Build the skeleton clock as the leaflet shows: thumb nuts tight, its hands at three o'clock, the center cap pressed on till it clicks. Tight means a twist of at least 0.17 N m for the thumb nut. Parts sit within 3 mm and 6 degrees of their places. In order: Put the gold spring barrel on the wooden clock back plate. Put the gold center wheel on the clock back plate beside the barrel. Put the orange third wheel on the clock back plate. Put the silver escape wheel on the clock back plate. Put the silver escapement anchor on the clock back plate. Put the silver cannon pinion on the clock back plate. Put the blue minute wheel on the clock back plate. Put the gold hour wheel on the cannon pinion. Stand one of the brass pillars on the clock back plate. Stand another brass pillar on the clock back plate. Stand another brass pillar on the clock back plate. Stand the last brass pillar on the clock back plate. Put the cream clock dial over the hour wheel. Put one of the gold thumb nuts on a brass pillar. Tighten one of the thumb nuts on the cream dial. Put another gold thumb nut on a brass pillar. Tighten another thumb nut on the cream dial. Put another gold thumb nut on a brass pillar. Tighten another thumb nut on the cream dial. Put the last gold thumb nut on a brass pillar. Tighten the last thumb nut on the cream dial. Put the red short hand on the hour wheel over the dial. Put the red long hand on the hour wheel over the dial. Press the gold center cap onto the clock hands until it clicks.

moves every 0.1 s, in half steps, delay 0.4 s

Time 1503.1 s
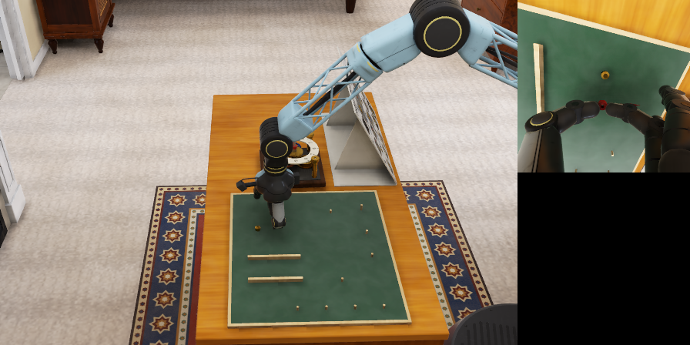C537 R505787573499600507482493598008t500481658i530601673m500513660r470600674e590643566

R499468510500474500500
R501466513499474498500
R503462517499474498500
R504460519499472498500
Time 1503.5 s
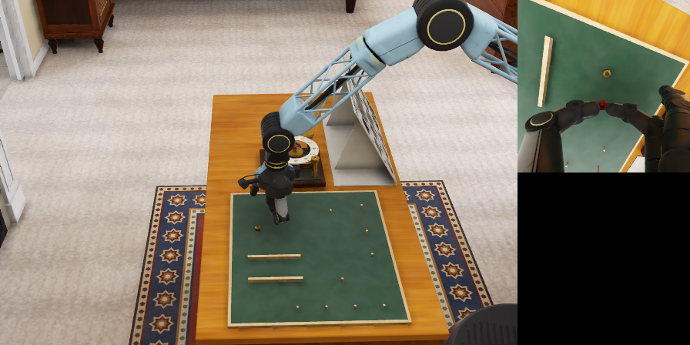C537 R505782574497600507467493594008t500481658i530601673m500513660r470600674e592639569

R504460526500472500500
R503462528500472500500
R505466532499474498500
R506466536499474498500
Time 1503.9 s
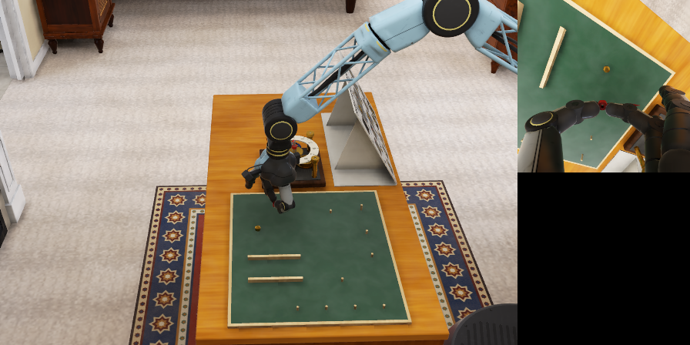C537 R506773578496600506447493585008t500481658i530601673m500513660r470600674e596633574

R507468543499474498500
R509470546500474500500
R511474549499474498500
R511476554499472498500
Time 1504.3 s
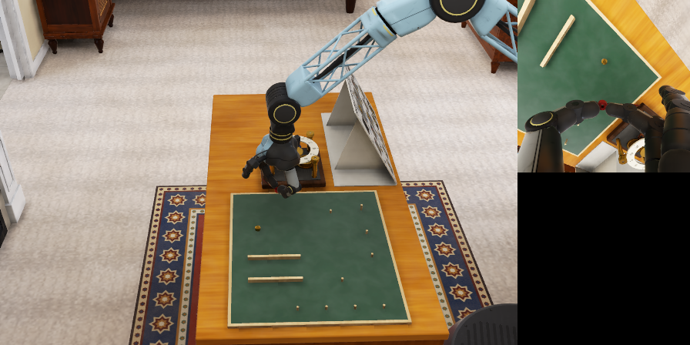C537 R508765584495600505432493573008t500481658i530601673m500513660r470600674e600628581

R512480558499472498500
R511484561500474500500
R512486563500474500500
R512490563500474500500
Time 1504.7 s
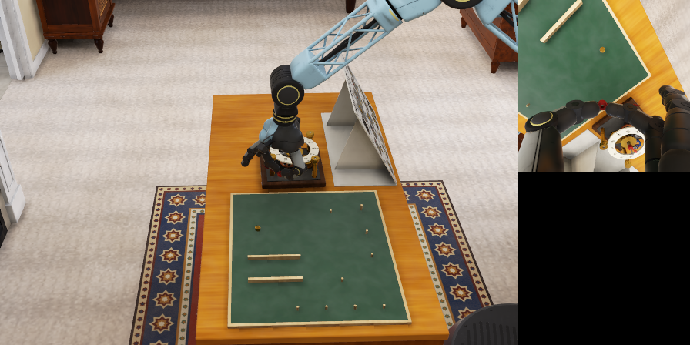C537 R510759594495600504419494559008t500481658i530601673m500513660r470600674e605625588

R513492564499474498500e535486551
R512496563499474498500
R513500564500472500500
R512506563500472500500
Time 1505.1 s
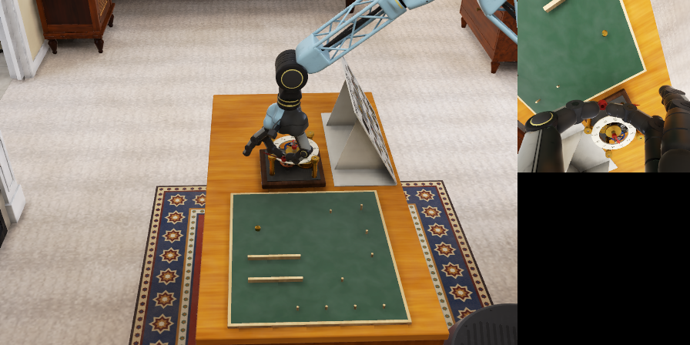C537 R513756607494600503410494543008t500481658i530601673m500513660r470600674e609623597

R511510561500474500500
R511514561500474500500
R510518559500474500500
R510520555500474500500
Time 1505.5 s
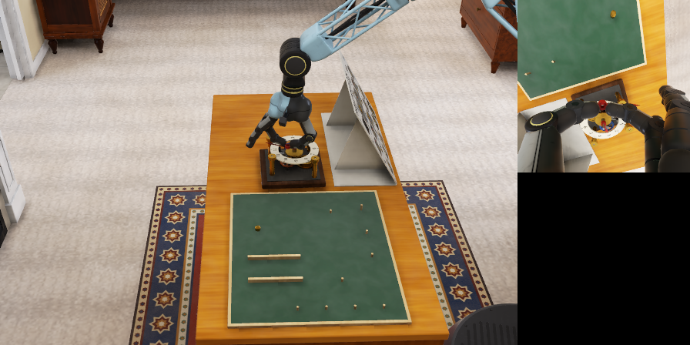C537 R516755618494600502404494527008t500481658i530601673m500513660r470600674e613624607

R508522549500474500500
R509524546500474500500
R508524540500480500500
R507526538500488500500
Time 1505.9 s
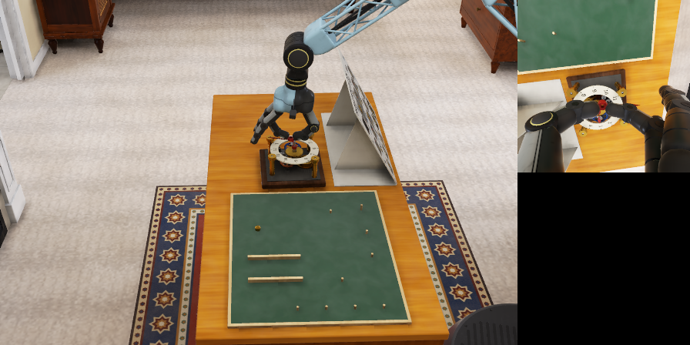C537 R518757629494600501401494509008t500481658i530601673m500513660r470600674e616627616

R504524535
R505524532500498500500
R505524527
R504524523
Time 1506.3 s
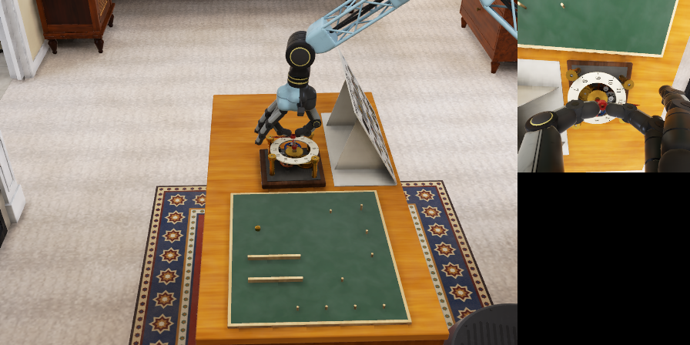C537 R520762638494600500400494495008t500481658i530601673m500513660r470600674e617631622

R501516513
R499508505
hold
hold
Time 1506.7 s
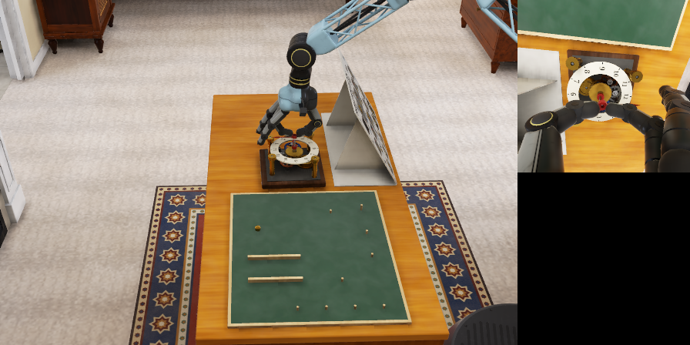C537 R521766643494600499400494494008t500481658i530601673m500513660r470600674e617634625

R497510502e510492505
R497514502500502500500
R497516502
R497514499
R497510499
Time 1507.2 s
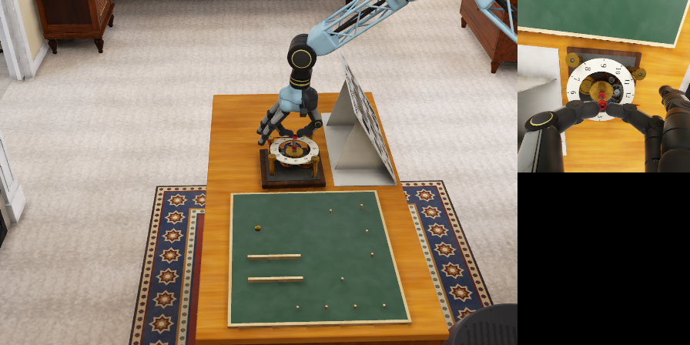C537 R521766644494600500400494494008t500481658i530601673m500513660r470600674e617634626

hold
hold
hold
R497508499
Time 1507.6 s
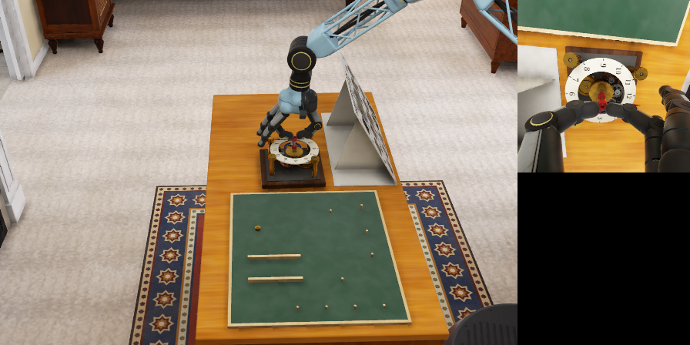C537 R521769644494600500400494495008t500481658i530601673m500513660r470600674e617636627

R497510499
R497512499
R498512501
hold
hold
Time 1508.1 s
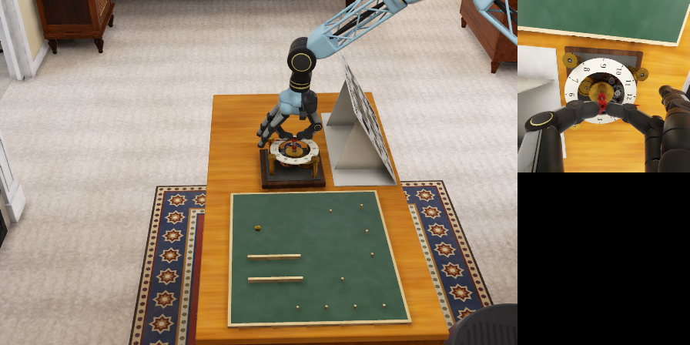C537 R521769644494600500400494495008t500481658i530601673m500513660r470600674e616636627

hold
R498506501
R498512501
R497516502
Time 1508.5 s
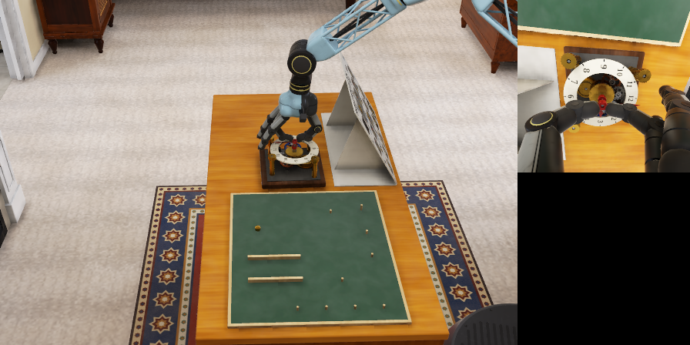C537 R521770644493600500400493495008t500481658i530601673m500513660r470600674e616636627

R497516502
R497514502
R497514502
hold
hold
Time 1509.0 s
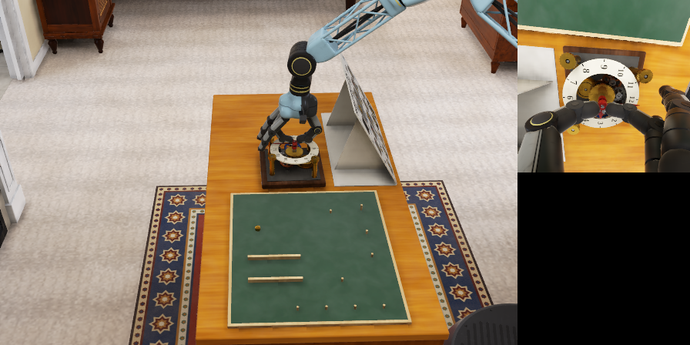C537 R521772644494600500400494495008t500481658i530601673m500513660r470600674e615638627

hold
Rt500502499
Rt500501500m500498500
Rt500499500m500501500
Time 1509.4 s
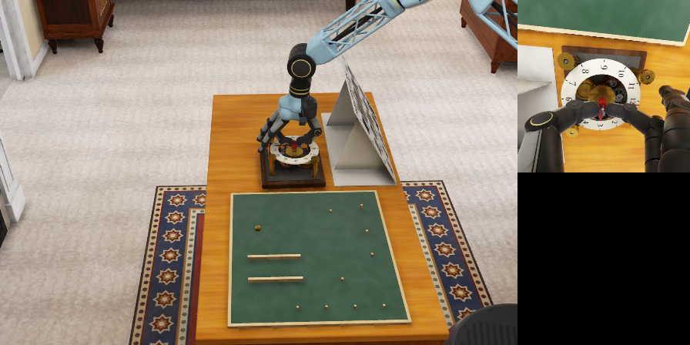C537 R521773644494600500400494495008t500481658i530601673m500513660r470600674e615638627

hold
Rt500498500m500502500
Rm500502500
Rt500496500m500504500
Rt500494500i500511494m500508500r500511493
